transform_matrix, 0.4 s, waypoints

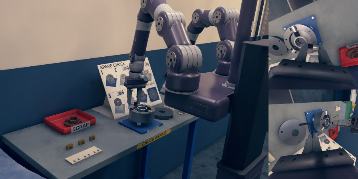R 388 -163 144, -2 71 -71, -1 71 71, 5. L 401 60 132, 0 0 -100, 47 88 0, 38. Base. Camera -486 1050 616, 64 -71 -30, -73 -68 7
right matrix: -1.000 -0.015 -0.016 0.388 -0.022 0.708 0.706 -0.163 0.001 0.706 -0.708 0.144; gripper: 0.005
left matrix: -0.882 0.471 -0.001 0.401 0.471 0.882 0.004 0.060 0.003 0.003 -1.000 0.132; gripper: 0.038
base: 0.000 0.000 0.000

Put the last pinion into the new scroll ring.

right matrix: -1.000 -0.016 -0.014 0.388 -0.021 0.711 0.703 -0.162 -0.002 0.703 -0.711 0.144; gripper: 0.000
left matrix: -0.881 0.474 0.002 0.402 0.474 0.881 0.000 0.053 -0.002 0.001 -1.000 0.118; gripper: 0.032
